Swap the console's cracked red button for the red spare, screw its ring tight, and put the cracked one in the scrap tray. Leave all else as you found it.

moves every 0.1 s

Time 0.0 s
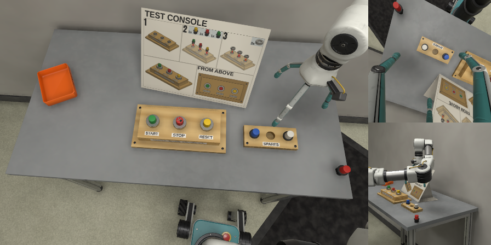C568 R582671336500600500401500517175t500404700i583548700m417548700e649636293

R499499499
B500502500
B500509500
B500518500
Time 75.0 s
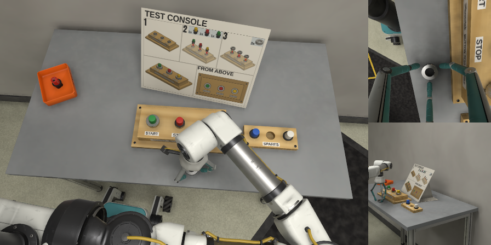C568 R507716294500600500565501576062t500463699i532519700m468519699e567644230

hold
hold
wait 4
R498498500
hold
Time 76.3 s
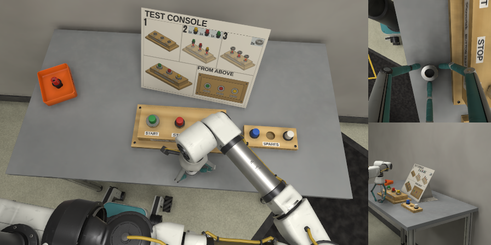C568 R506717294500600500565500576055t500466699i529517700m470517699e567644230

Rt500512500i490494500m510494500
Rt500501500i495497500m500500501
Rt500504498i493496497m506497498
Rt500509497i487492495m513492496
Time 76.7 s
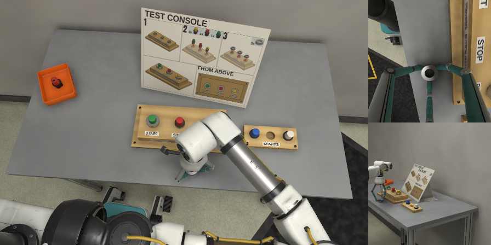C568 R506717294500600500565500576045t500471700i524514700m474515700e567644230

Rt500515496i482490494m519489494
R499497499
R499490499
R499479500t500513497i484491495
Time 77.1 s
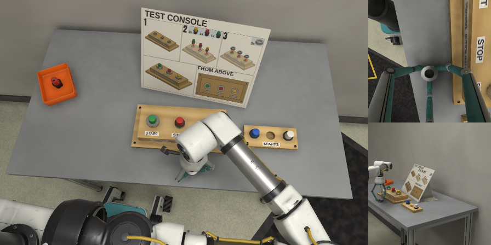C568 R507716294500600500565500576042t500473699i522513699m475515699e567644230

R499467500500496500500
R498457500500491500500
R498450501500485500500
R497448503500480499500
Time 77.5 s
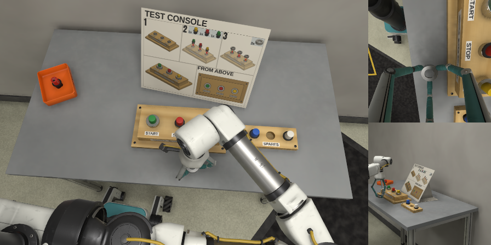C568 R507705294500600500559500580042t500473699i523513699m475515699e567643231

R496451509500477499500
R494457517500476500500m518488494
R491467526500475500500e501496540
R489477533500475500500
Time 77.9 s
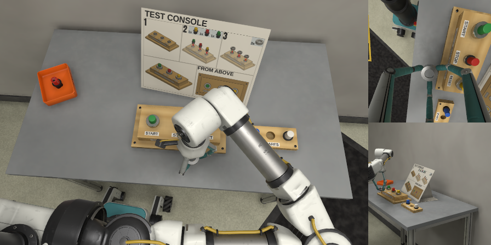C568 R505691299499600500538500593042t500473699i522513699m475515699e568643241

R488486538500475499500
R487492540500476499500
R487496542500476500500
R487497543500476500500
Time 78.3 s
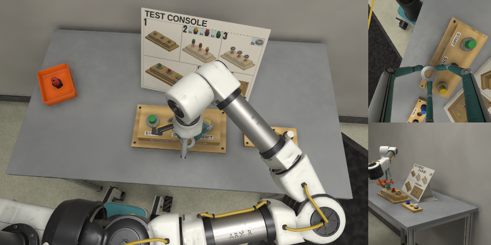C568 R502688311500600500512500599042t500473699i522513699m475515699e566642257

R486498545500476500500
R486499546501477500500
R487503542501480500500
R488508535501483500500
